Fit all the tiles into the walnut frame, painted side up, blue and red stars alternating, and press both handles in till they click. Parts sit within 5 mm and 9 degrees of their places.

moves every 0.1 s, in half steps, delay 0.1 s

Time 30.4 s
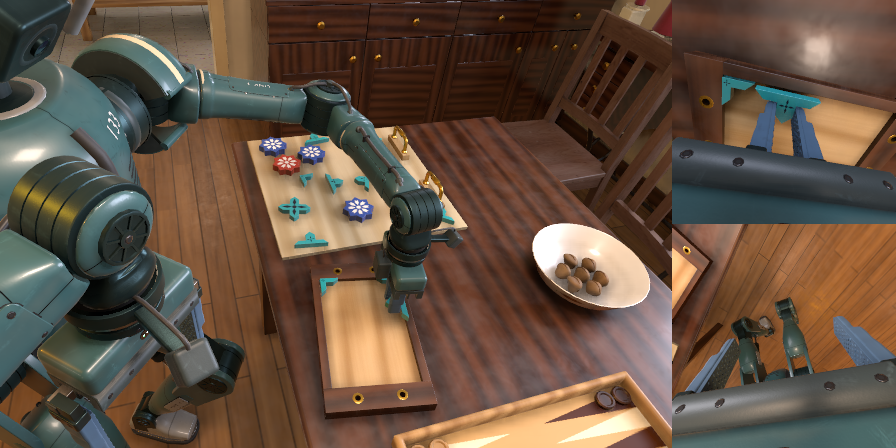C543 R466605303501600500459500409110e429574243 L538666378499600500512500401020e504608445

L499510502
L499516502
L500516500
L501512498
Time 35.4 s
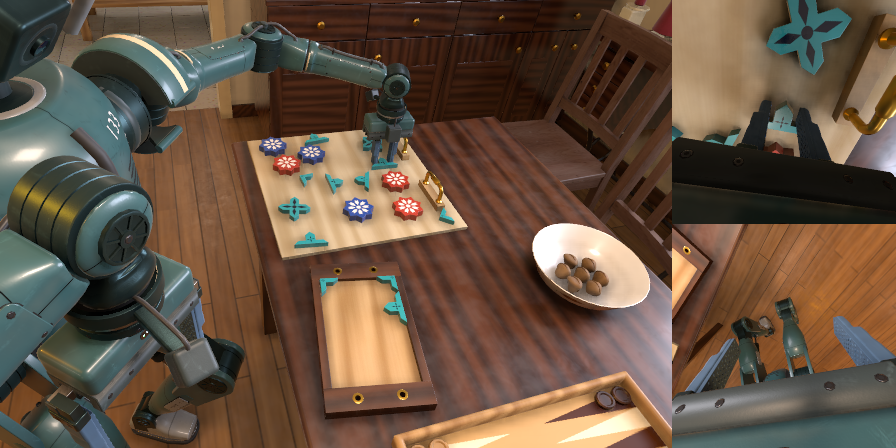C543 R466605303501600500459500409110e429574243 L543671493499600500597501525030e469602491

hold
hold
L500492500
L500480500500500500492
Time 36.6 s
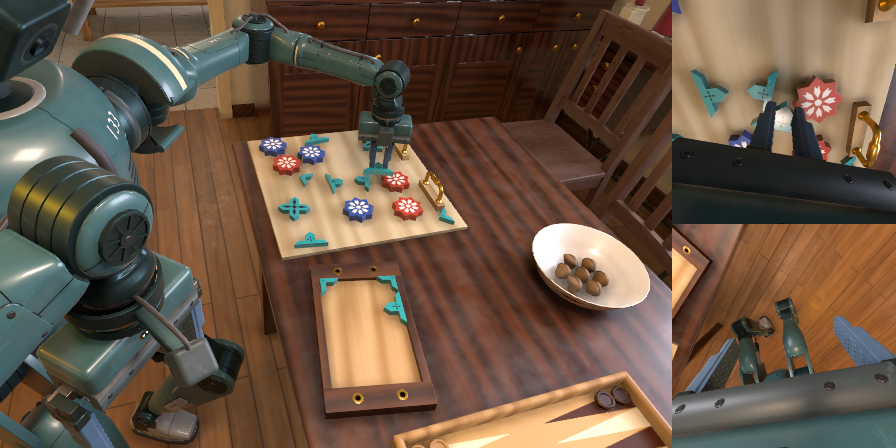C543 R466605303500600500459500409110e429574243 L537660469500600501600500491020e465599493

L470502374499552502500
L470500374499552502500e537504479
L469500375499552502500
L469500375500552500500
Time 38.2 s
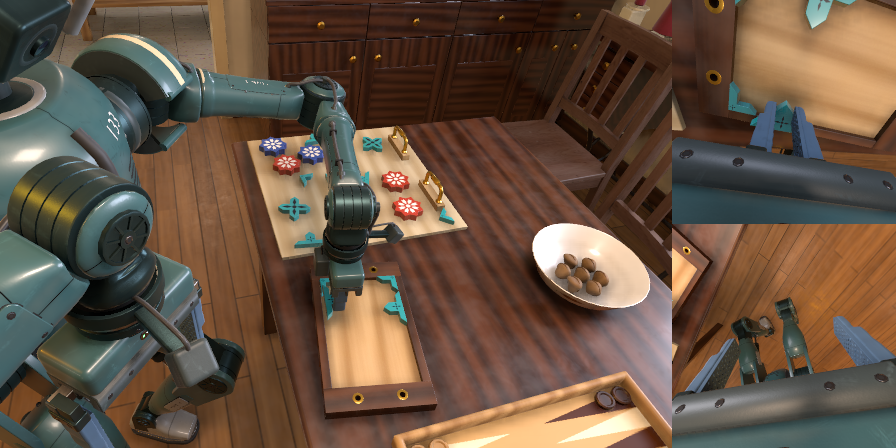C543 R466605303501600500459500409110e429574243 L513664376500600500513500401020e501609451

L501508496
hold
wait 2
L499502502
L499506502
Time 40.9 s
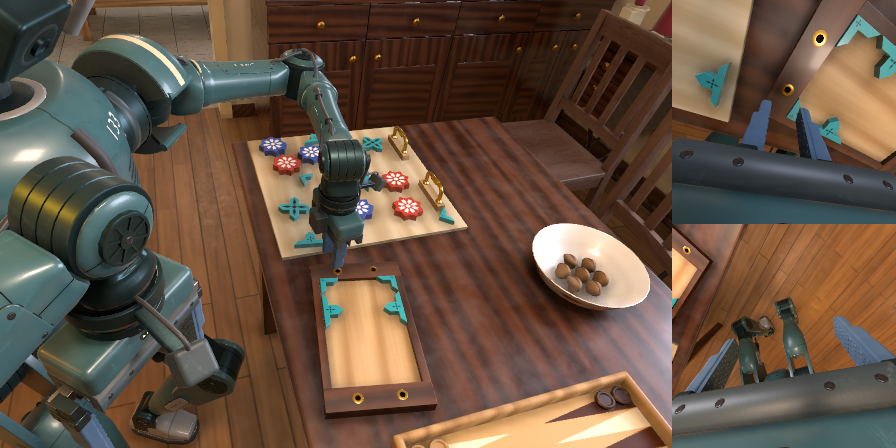C543 R466605303500600500459500409110e429574243 L511659401499600500545500411031e489605474

L486500630500450500500
L486500630502450501500
L488500628502450501500
L486500630500450500500
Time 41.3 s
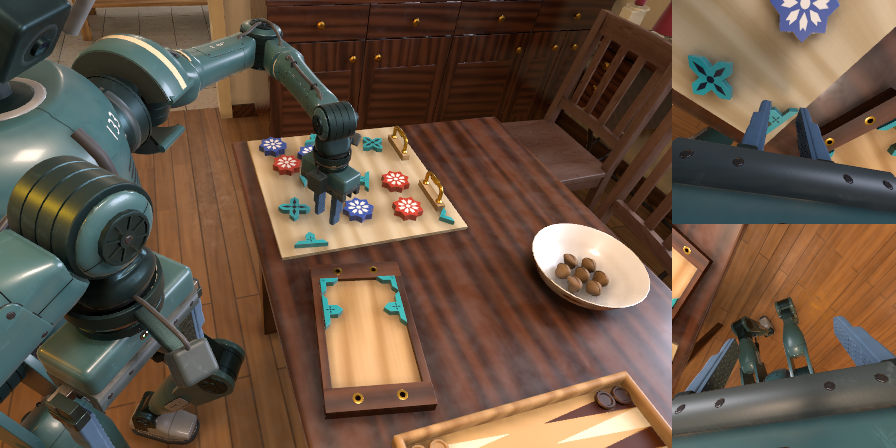C543 R466605303501600500459500409110e429574243 L508659429499600500575500434031e466599492

L486500630500450500500
L486500630502450501500
L486500630502450501500e416476515
L486500630501450498500e425480507
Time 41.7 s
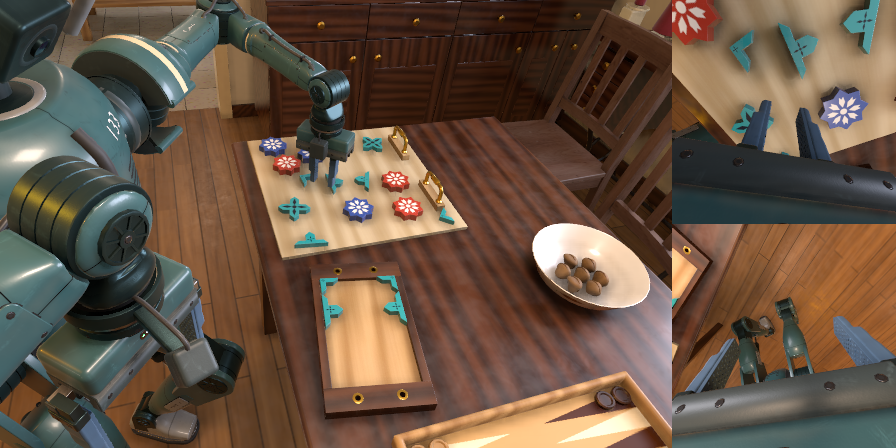C543 R466605303501600500459500409110e429574243 L505659458499600499594501467031e444591500

L486500630500450500500
L485500631502450501500
L488500628502450501500
L487502625500450500500
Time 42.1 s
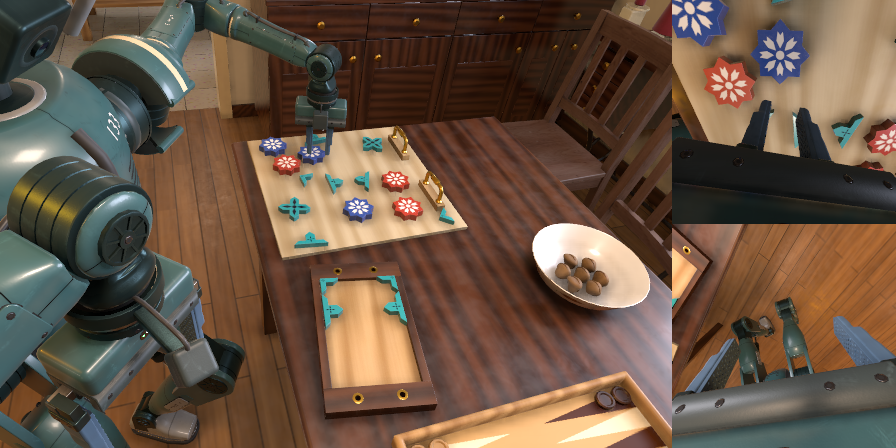C543 R466605303500600500459500409110e429574243 L502659486499600499600501504031e431587501

L487508612501456498500e487502500
L488516595503464500500
L493520566502474501500
L496520540502484501500
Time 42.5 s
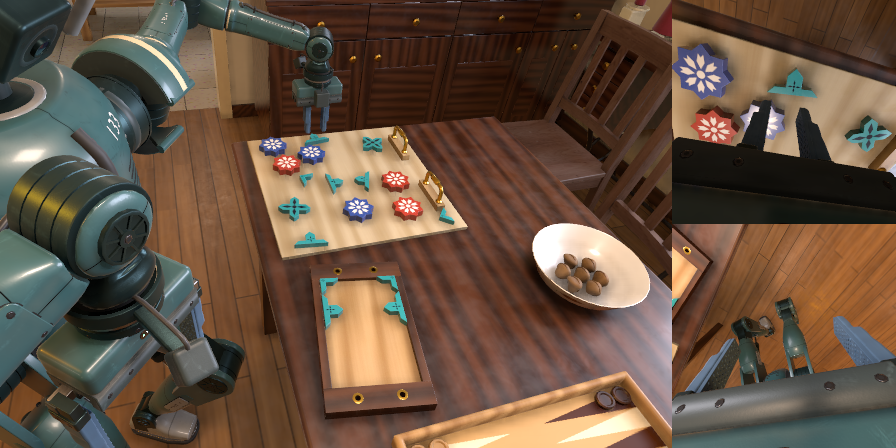C543 R466604303501600500459500409110e429574243 L499661510500600500593501536031e427586501

L498512519501492498500
hold
hold
hold
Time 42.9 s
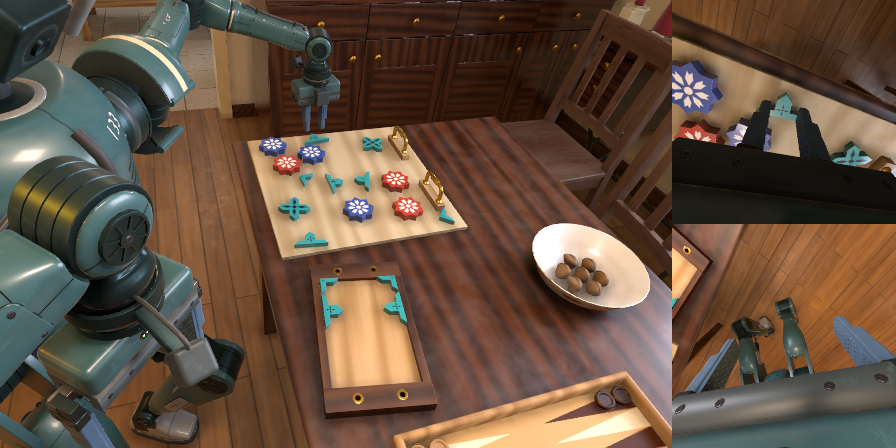C543 R466605303501600500459500409110e429574243 L499664516500600500590500543031e428586501

L501516498
L500532500
L502536501
L500530500
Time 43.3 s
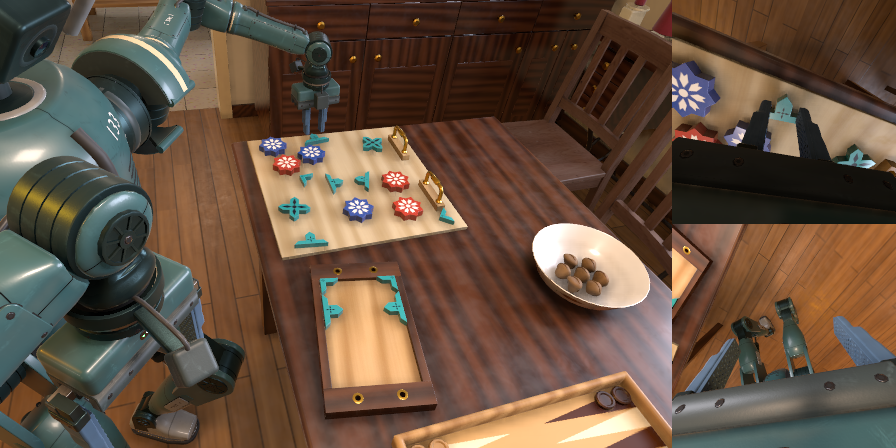C543 R466605303501600500459500409110e429574243 L499667515500600500590500543031e429587501

L500518500
L500506500
hold
hold
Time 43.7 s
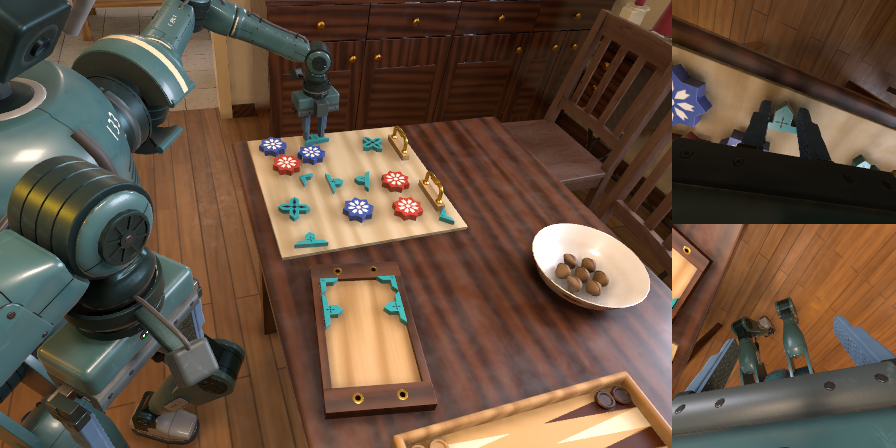C543 R466605303501600500459500409110e429574243 L499671515500600500590500543031e431587501

L500500500500500500484
hold
hold
hold
hold
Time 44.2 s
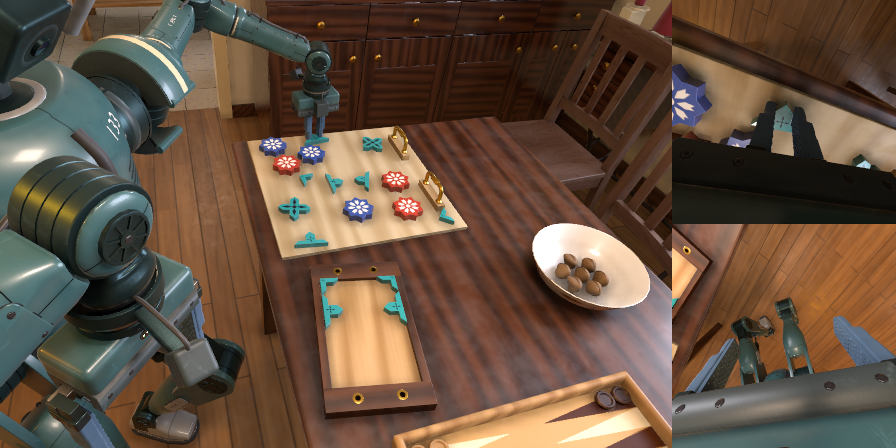C543 R466605303501600500459500409110e429574243 L499671515500600500590500543020e431587501

hold
L500492500500500500492
L500480500
L499470492500504500500
L502464476500508500504
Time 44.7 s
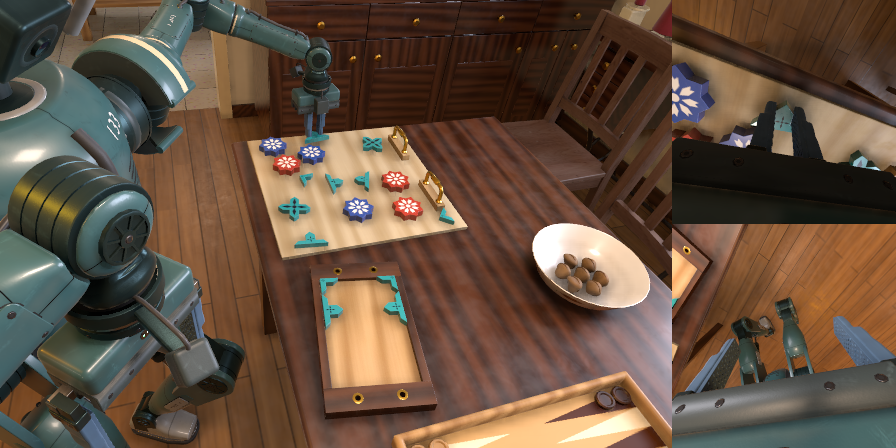C543 R466605303500600500459500409110e429574243 L499668515500600500590500543019e430587501

L506464451500516500500
L510466423499526502500
L511476399499536502500e502506501
L513488378500542500500
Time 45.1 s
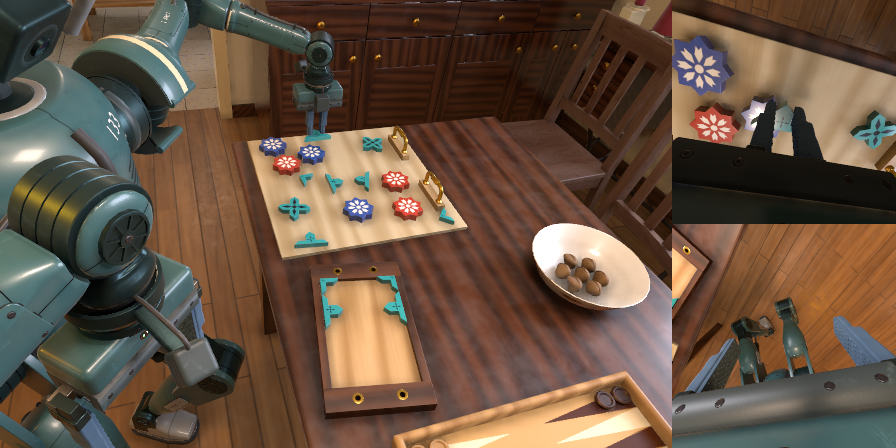C543 R466605303500600500459500409110e429574243 L500661503499600500596501529020e428585501

L515498366500546500500
L516502364499548502500
L516500364499546502500
L515500366500546500500
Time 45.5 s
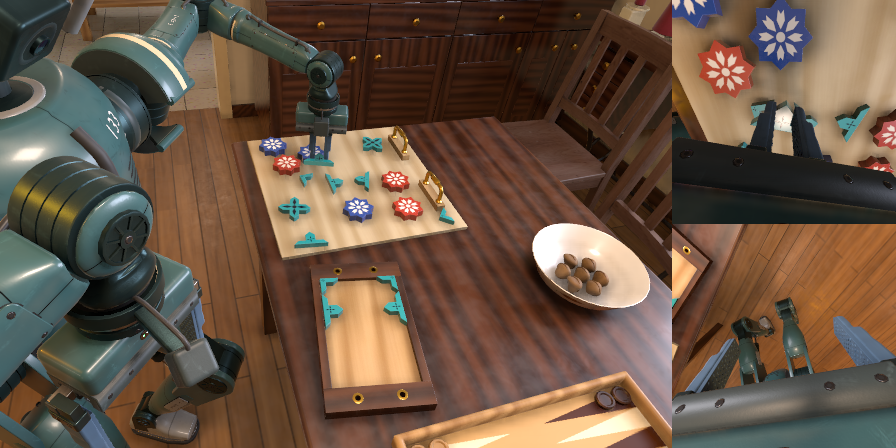C543 R466605303500600500459500409110e429574243 L503660474499600500600501494020e434588501

L515500366498546499500
L513500365497546500500
L513500365499546502500
L516500364500546500500
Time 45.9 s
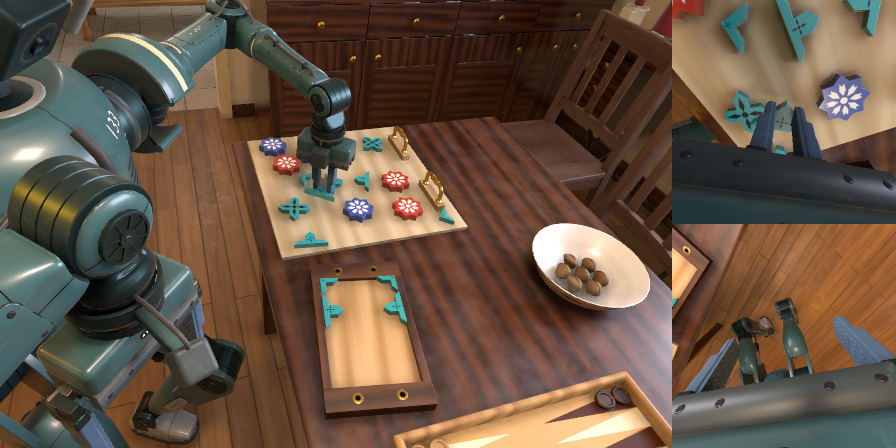C543 R466605303501600500459500409110e429574243 L506660445499600500592501461020e451593499

L516500364500546500500
L516500364498546499500e612532430
L516500364498548499500
L516500364500548500500
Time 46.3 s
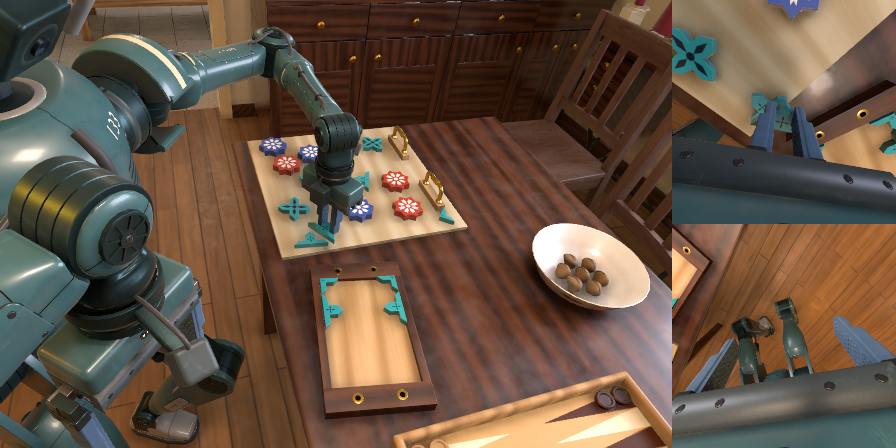C543 R466605303501600500459500409110e429574243 L509660415500600500573501431020e476602486

L515500366499546502500
L514500363498546499500
L513500365498546499500
L514500370500546500500e555502380
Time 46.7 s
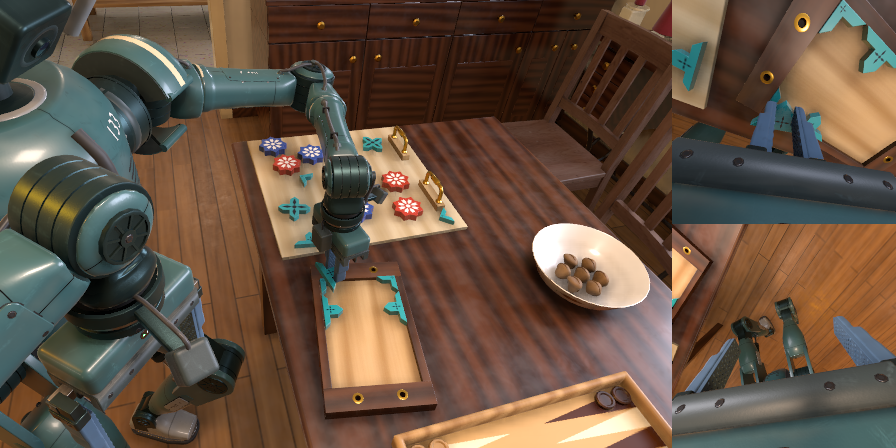C543 R466605303501600500459500409110e429574243 L512660386499600501545501410020e496608463

L514506383500540500500
L510516403498534499500
L508522429497526500500
L505522455497516500500
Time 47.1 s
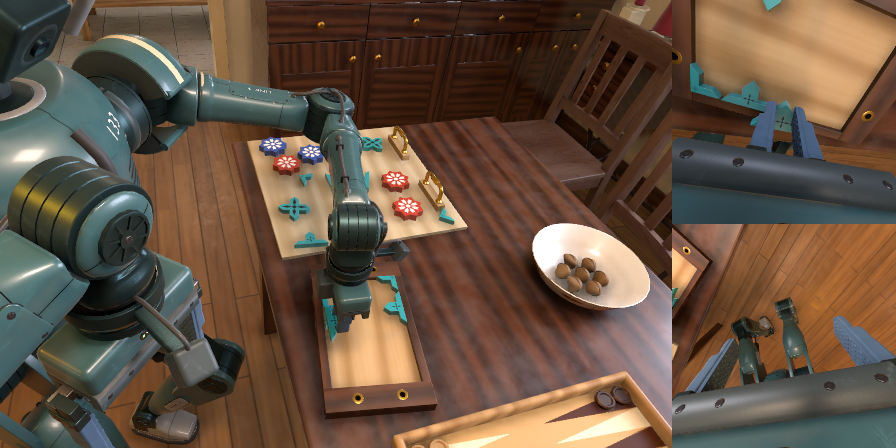C543 R466605303500600500459500409110e429574243 L515662363499600501517501402020e505609439

L504518475498508499500
L502512488
L501506496
L500504500
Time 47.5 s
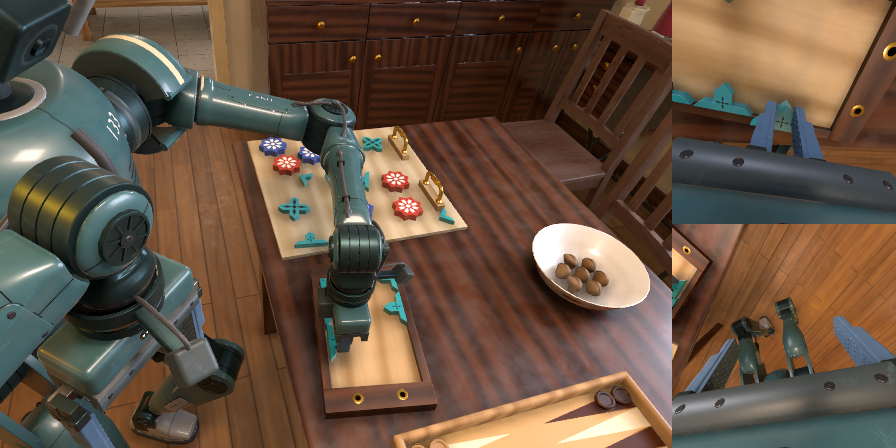C543 R466605303501600500459500409110e429574243 L515666358500600500512500401020e506611432

hold
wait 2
L502502501
L502506501
L500514500
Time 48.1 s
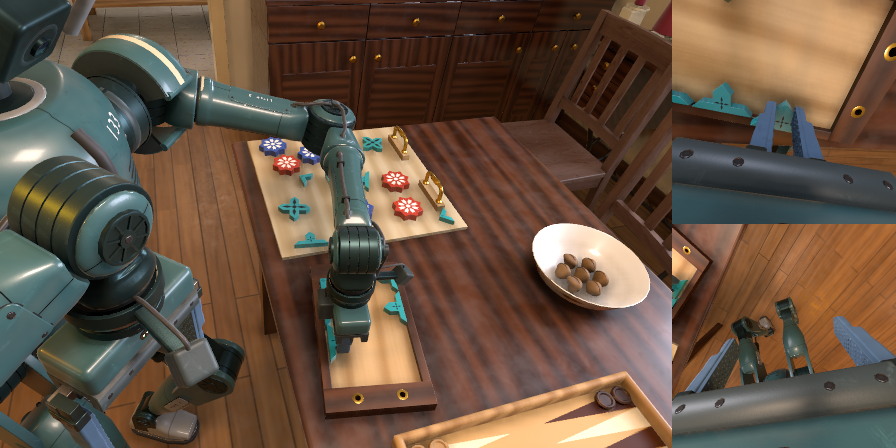C543 R466605303501600500459500409110e429574243 L516666358500600500512500401020e506611432

L500518500
L500514500
L500508500
hold
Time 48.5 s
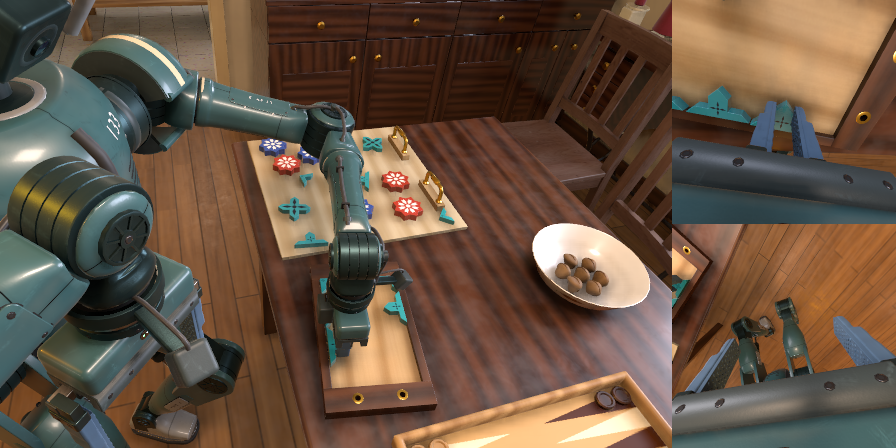C543 R466605303500600500459500409110e429574243 L516669358500600500512500401020e505613432

hold
L500500500500500500514
L500500500500500500511
hold
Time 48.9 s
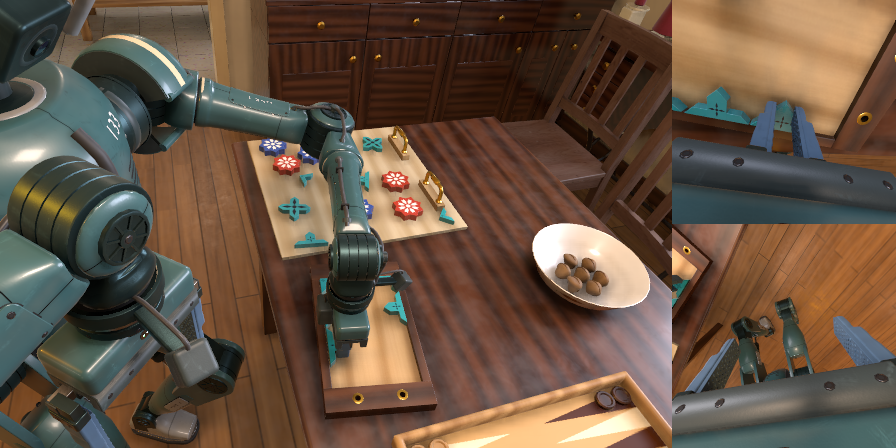C543 R466605303501600500459500409110e429574243 L516670358500600500512500401020e505613432

hold
L500498500
L498488499
L499476502
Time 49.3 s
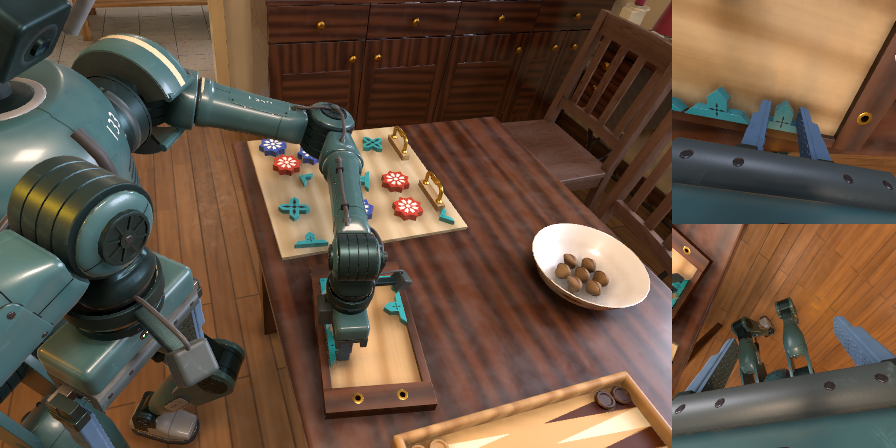C543 R466605303501600500459500409110e429574243 L516669358500600500512500401031e505613432

L500468516
L501464534500498500500
L500466561e494476559
L498472586500496500500
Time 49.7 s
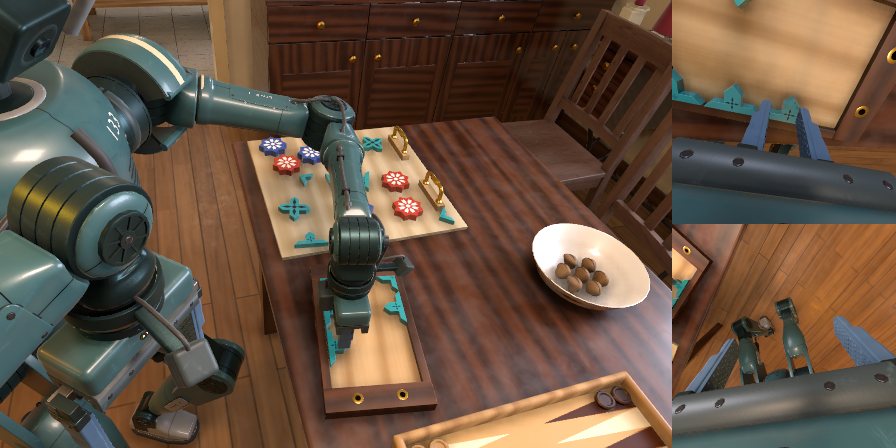C543 R466605303500600500459500409110e429574243 L515663361500600500513500401031e505610436

L498484608502494501500
L500494622502494501500
L499500630502494501500
L499502630500494500500
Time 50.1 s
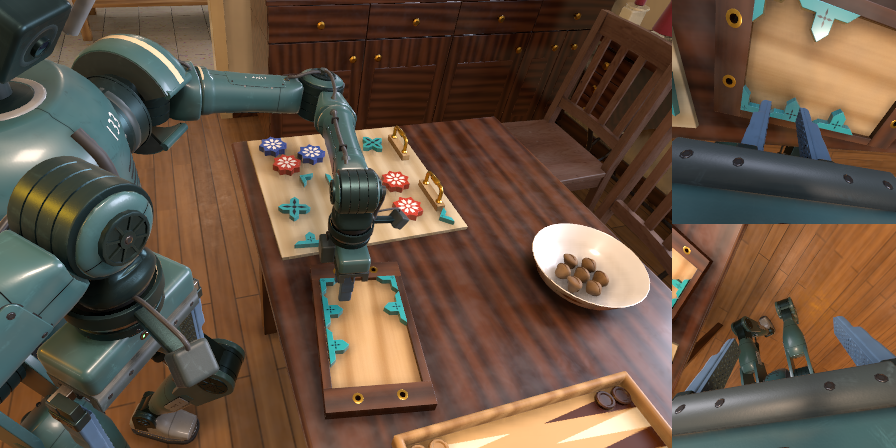C543 R466605303500600500459500409110e429574243 L515659383500600500516500401031e499607457

L498502628500494500500
L498500628502494501500
L499500630502494501500e416468584
L500500628500494500500
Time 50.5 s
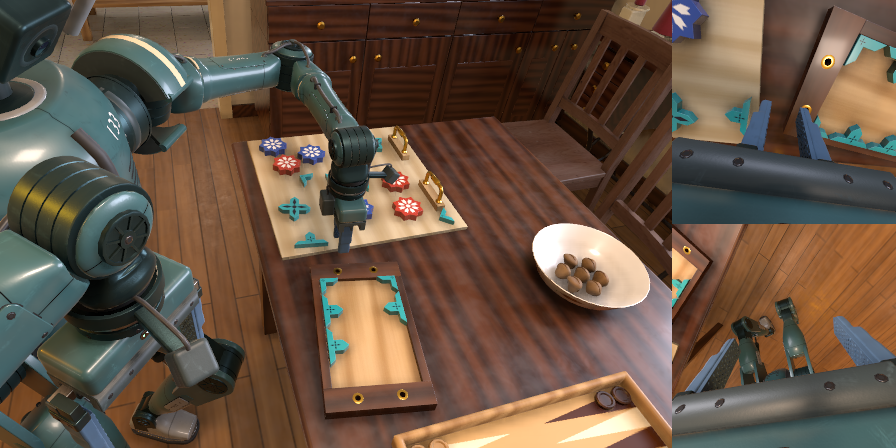C543 R466605303500600500459500409110e429574243 L515659412500600500521500402031e483604480

L499498630500494500500
L499500630502494501500
L499500630502494501500
L499502627502494501500
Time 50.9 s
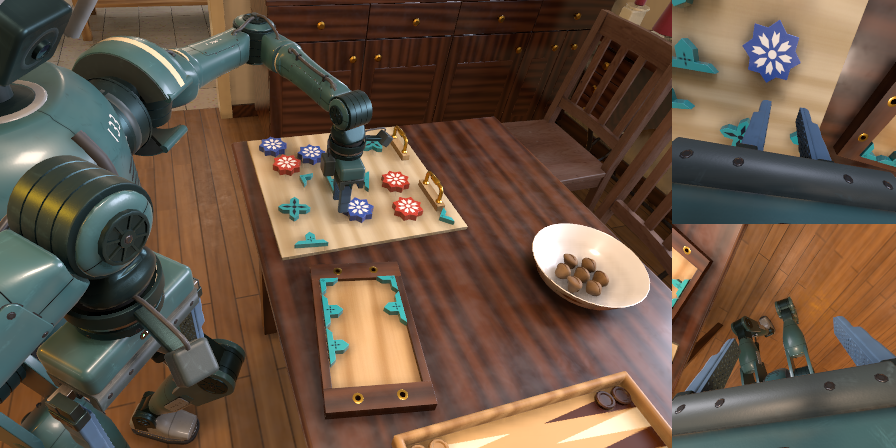C543 R466604303501600500459500409110e429574243 L515659440500600500525500403031e463598494

L498508611500494500500
L499516594500494500500
L499520566
L500520541
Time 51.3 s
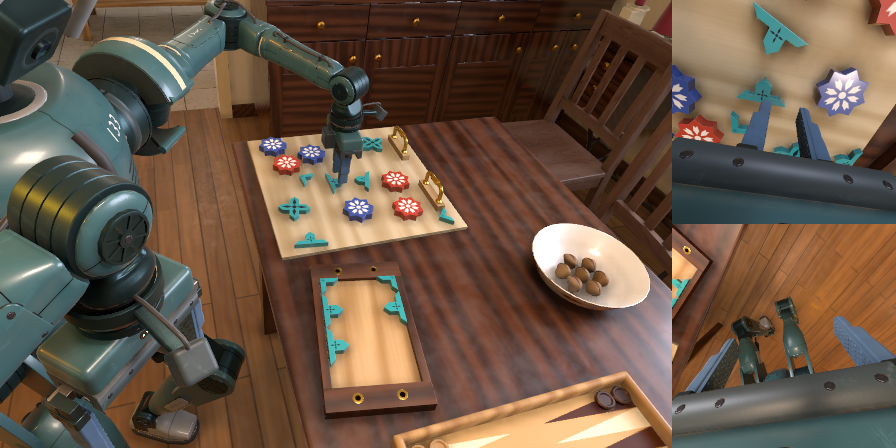C543 R466605303501600500459500409110e429574243 L515661464499600499529500404031e450594499

L501512518
L501504506
hold
hold
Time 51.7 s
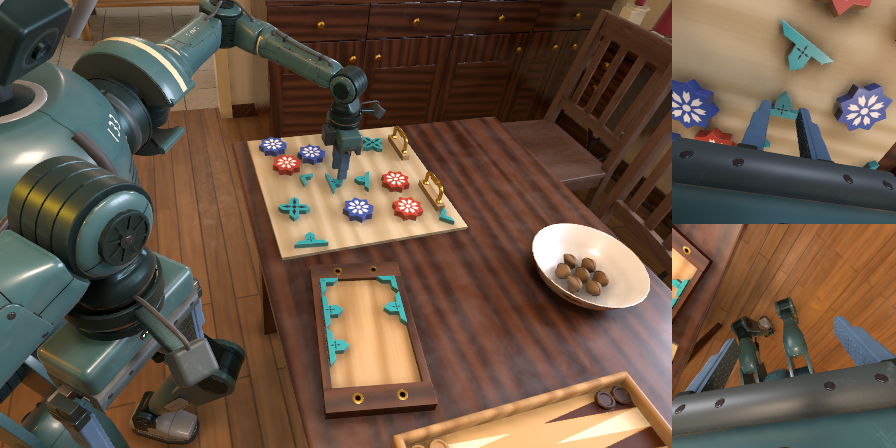C543 R466605303500600500459500409110e429574243 L515664469499600500530500404031e448594499

hold
hold
L501500498
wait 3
L498516499
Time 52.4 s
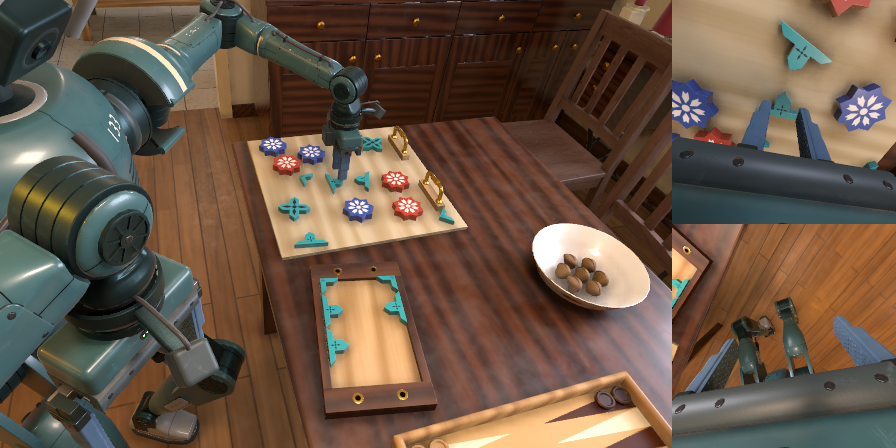C543 R466605303501600500459500409110e429574243 L515664469499600500530500404031e448594499

L498532499
L500536500
L502530501
L500518500
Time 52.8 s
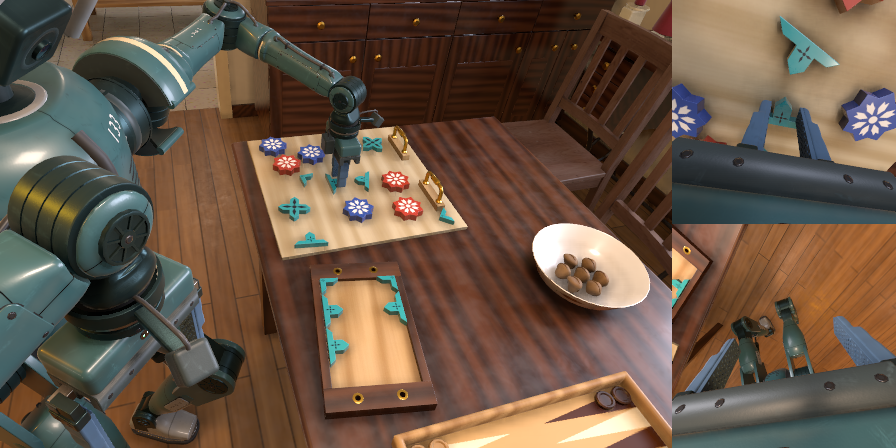C543 R466605303501600500459500409110e429574243 L515670469499600500530500405031e449594499

hold
hold
hold
L500500500501500498484
hold
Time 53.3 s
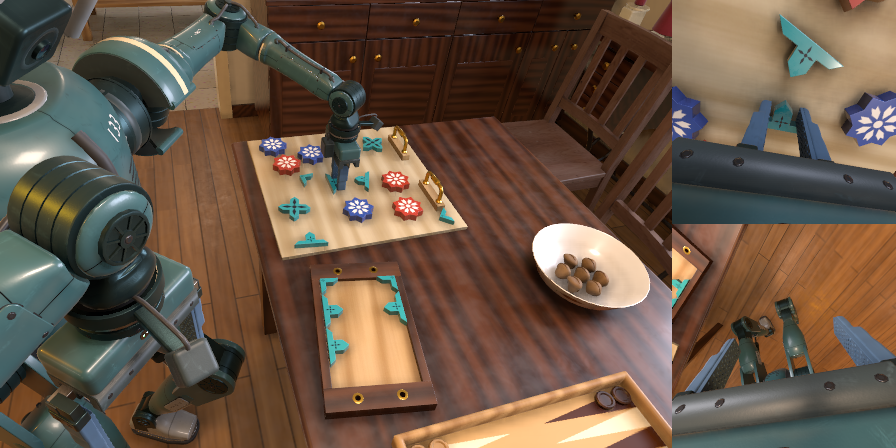C543 R466605303501600500459500409110e429574243 L515671469499600500530500405031e450595499

hold
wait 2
L502500501500500500492
L500492500
L500480500
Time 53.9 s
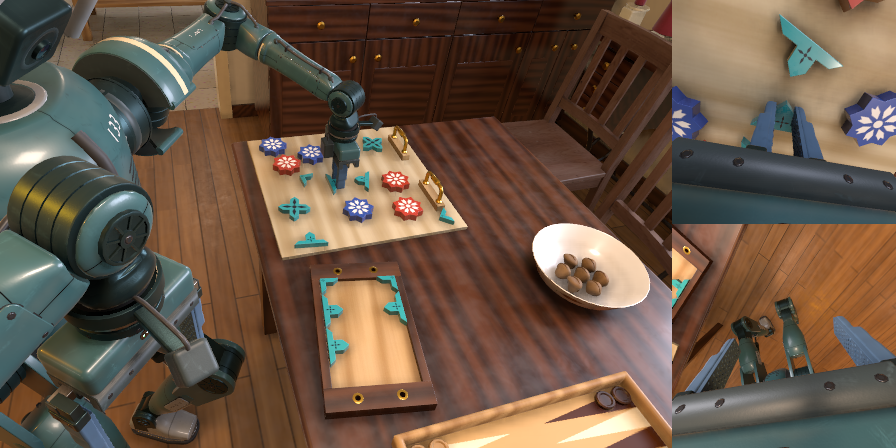C543 R466605303501600500459500409110e429574243 L515671469500600500530500405020e449595499

L501468493500504500500
L502464478499514502504
L506464454499528502500
L510466426500546500500
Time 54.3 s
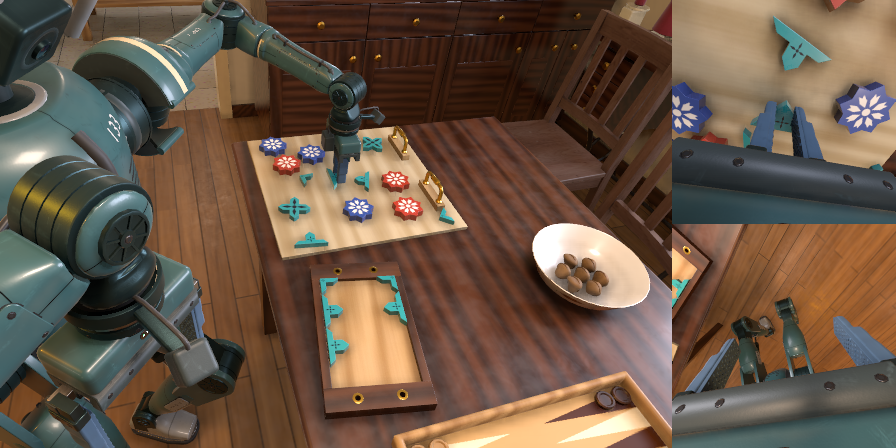C543 R466605303501600500459500409110e429574243 L515665467499600500525500403020e449594499

L512476402500562500500
L514488383500572500500e575516473
L516498374500578500500e587518462
L515500372500580500500
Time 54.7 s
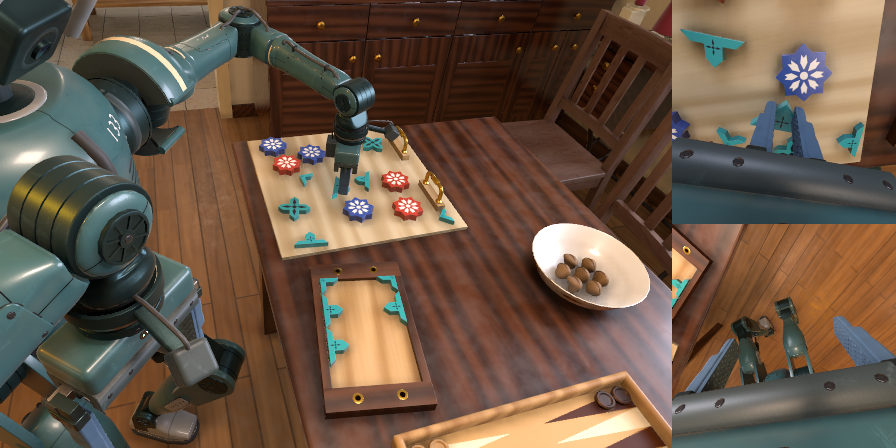C543 R466604303501600500459500409110e429574243 L517660447499600500483500402020e460597495

L514502373500580500500
L517500373498580499500
L516500374500580500500
L514500376500578500500
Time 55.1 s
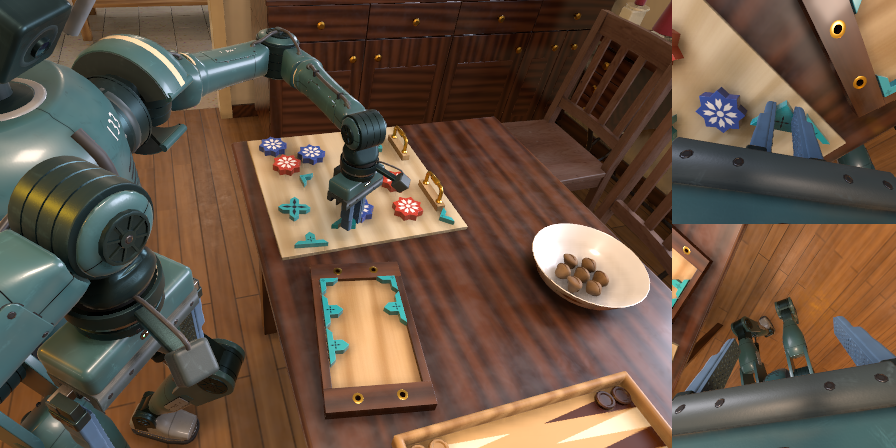C543 R466605303500600500459500409110e429574243 L521660419499600500429500429020e480602483

L513506388500570500500e566510420
L511516409498556499500
L510520433498542499500
L505522458499528502500
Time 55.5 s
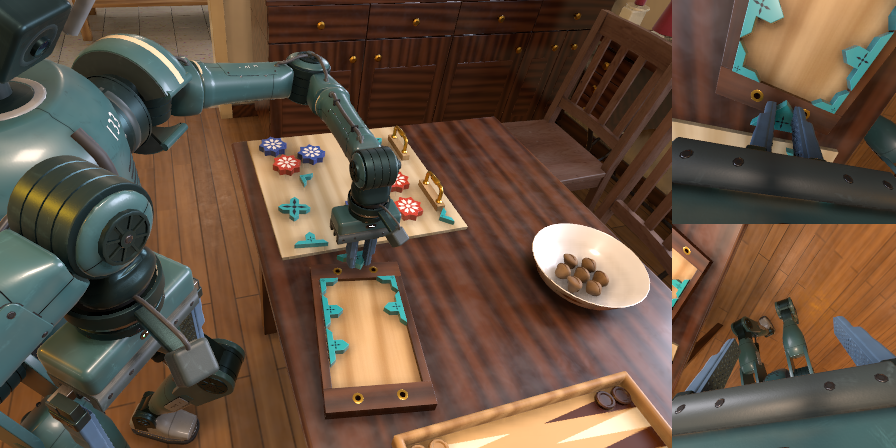C543 R466605303501600500459500409110e429574243 L523662396500600501404500474020e495605465

L503516477500516500500
L500512490
L501508496
hold
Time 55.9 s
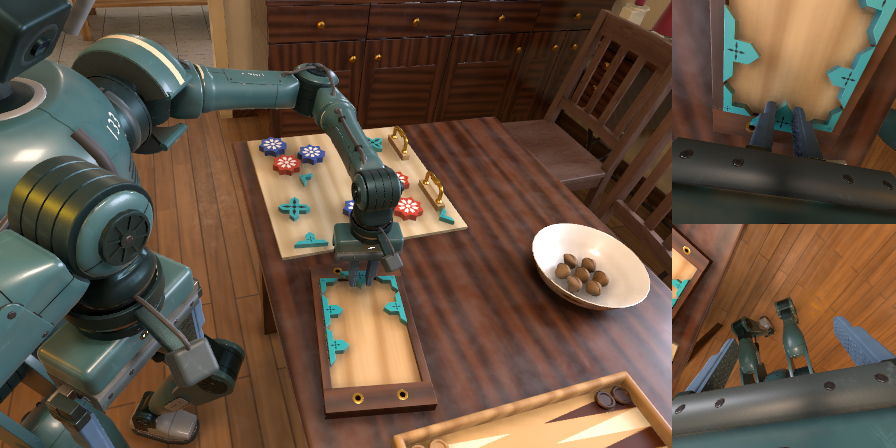C543 R466605303501600500459500409110e429574243 L524665389500600501401500488020e498607460

hold
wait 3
L500500503
hold
L499500502
